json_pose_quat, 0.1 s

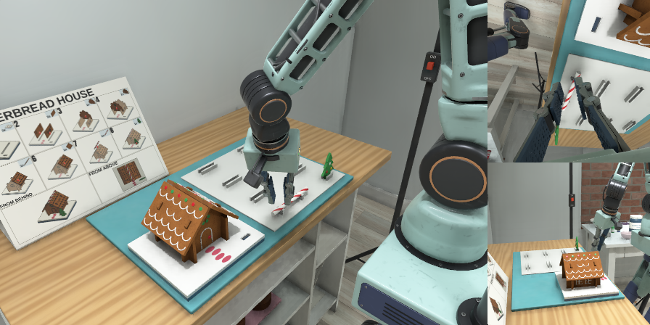R 338 50 113, 14 -35 -93, 87 49 -6, 22. Base. Camera -48 572 579, 59 -63 -51, -74 -68 -2
{"arm": {"position": [0.338, 0.050, 0.113], "rotation": [0.150, 0.492, 0.849, -0.122], "gripper": 0.022}, "base": [0.000, 0.000, 0.000]}

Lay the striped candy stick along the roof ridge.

{"arm": {"position": [0.345, 0.026, 0.108], "rotation": [0.115, 0.553, 0.820, -0.090]}}
